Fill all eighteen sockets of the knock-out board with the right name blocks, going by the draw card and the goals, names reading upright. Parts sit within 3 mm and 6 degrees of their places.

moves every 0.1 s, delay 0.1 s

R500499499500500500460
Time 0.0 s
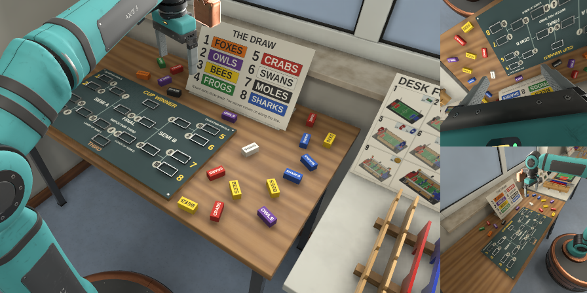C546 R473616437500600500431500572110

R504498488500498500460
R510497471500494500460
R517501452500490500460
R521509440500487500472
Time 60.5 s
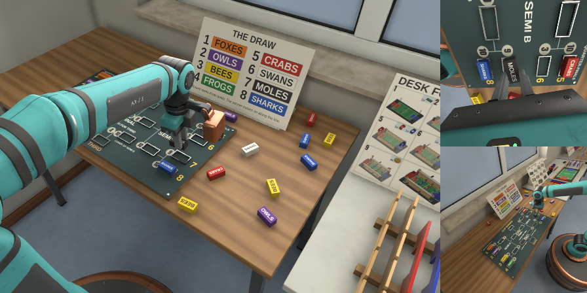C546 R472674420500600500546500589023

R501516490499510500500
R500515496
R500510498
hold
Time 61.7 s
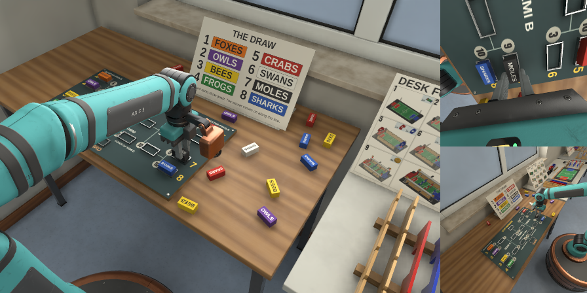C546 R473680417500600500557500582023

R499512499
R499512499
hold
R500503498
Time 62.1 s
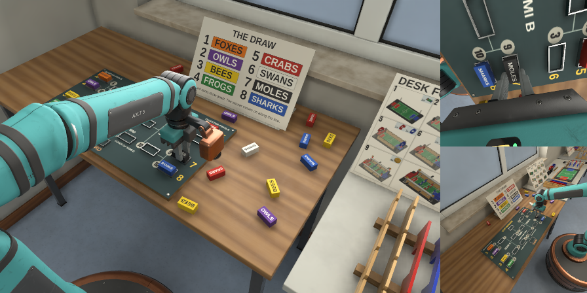C546 R473682417500600500557500582023

hold
R500500498500500500500
hold
R500500499500500500519
hold
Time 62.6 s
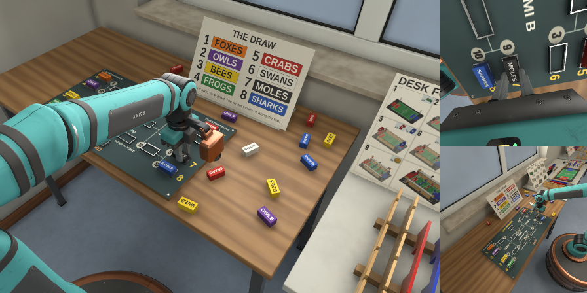C546 R473683417500600500558500582023

hold
R499499499
R499497499
R499488499
R503479500500498500500
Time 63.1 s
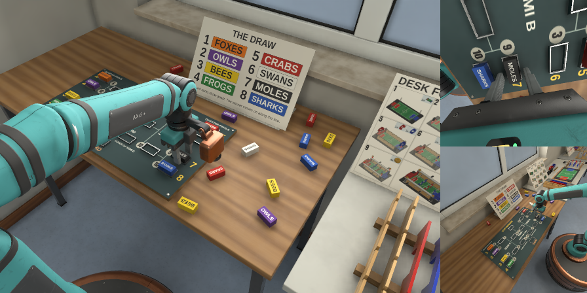C546 R473683417500600500558500582042

R518474503500488500500
R536475507500476500500
R554481512500464500500
R565487514500456500500
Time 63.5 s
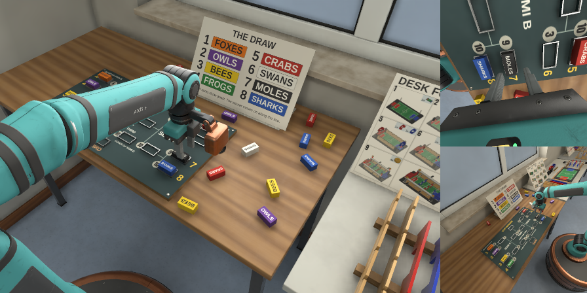C546 R477677418500600500550500587042

R571491515500452500500
R573495515500451499500
R574498515500450499500
R573502514501451499500
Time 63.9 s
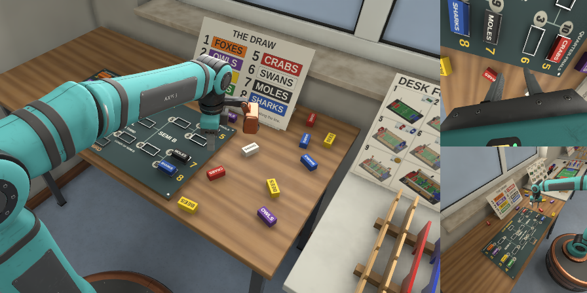C546 R497674423499600500504500600042

R567506513501455499500
R557510511501462499500
R538513507500474499500
R521515504
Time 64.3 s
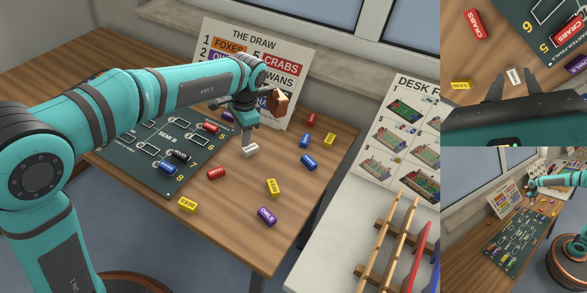C546 R518675427500600500457500590042

R508511501
hold
hold
hold
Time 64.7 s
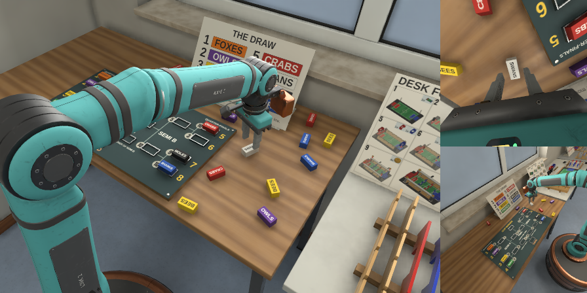C546 R523679428500600500446500584042

hold
R500509499500501500500
R500518499500502500500
R501522499
R500518499
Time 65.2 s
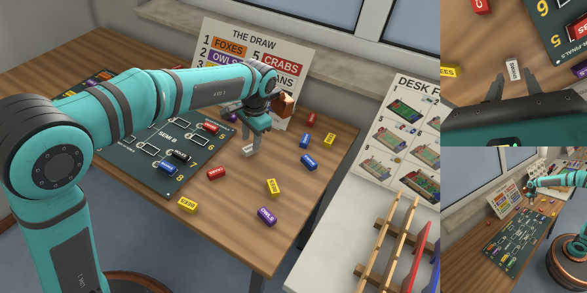C546 R524681428500600500446500584042

R500511499
hold
hold
hold
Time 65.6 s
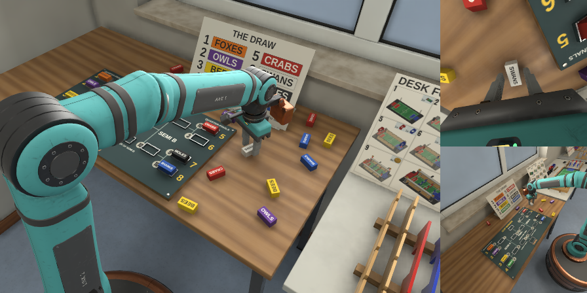C546 R524686428500600500447500585042

hold
R499499499500500500460
R499499499500500500460
R499499499500500500471
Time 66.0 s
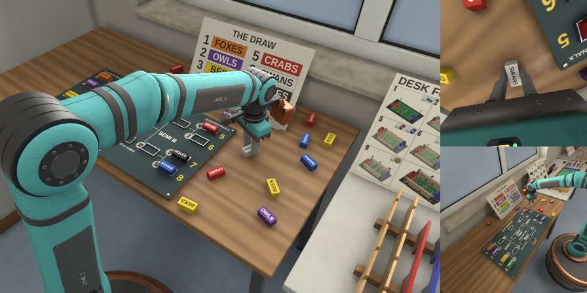C546 R524686428500600500447500585024

hold
R500496499
R500485500
R497473500501502500500
R485467503501512500500
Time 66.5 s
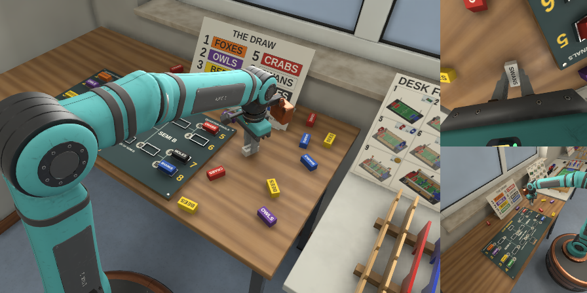C546 R524685428500600500447500585023

R470469505500525500500
R456475509500536500500
R448481511500543500500
R444487512500546500500
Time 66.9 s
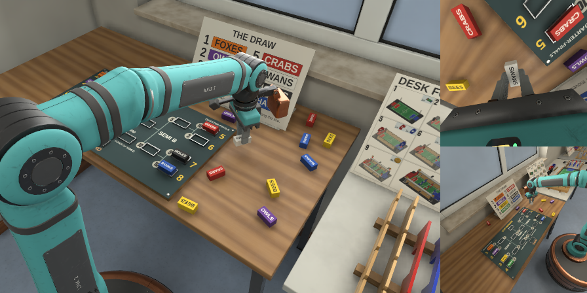C546 R515676430500600500470500595023

R442490512500548500500
R442494511500549501500
R443497511500548501500
R448501510500544501500
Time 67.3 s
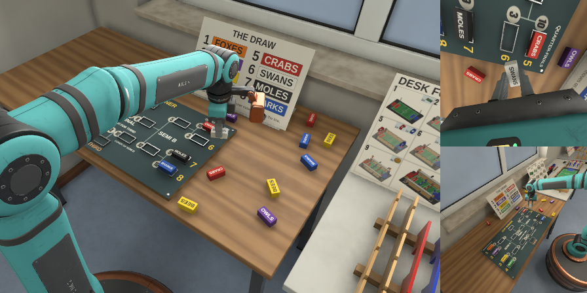C546 R498673434501600500520500598023

R456506509500537501500
R470512506500525500500
R483517503
R493517500500506500500
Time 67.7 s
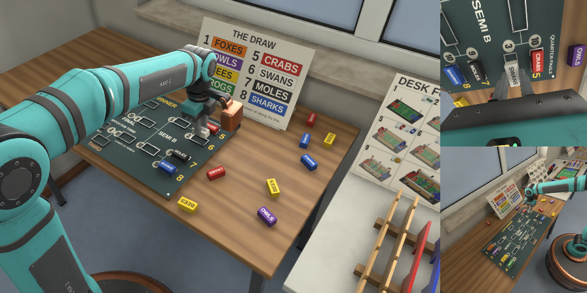C546 R485675437501600500555500583023

R497514499
hold
hold
R500500499
